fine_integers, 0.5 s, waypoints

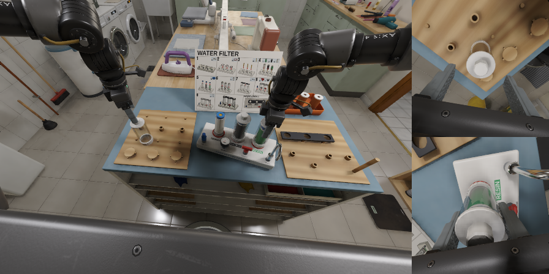R 512 -193 1021, 0 0 -100, -98 18 0, 57. L 507 319 1071, 0 -1 -100, -87 -50 0, 77. Camera 123 7 1465, 59 5 -80, 9 -100 0
51176,-19298,102090,-20099,24135,-3,5663,50683,31932,107050,27153,-15709,32,7670

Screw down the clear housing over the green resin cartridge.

51253,-19508,102056,-8615,30213,-6,4659,50754,31855,107081,27155,-15714,24,7670
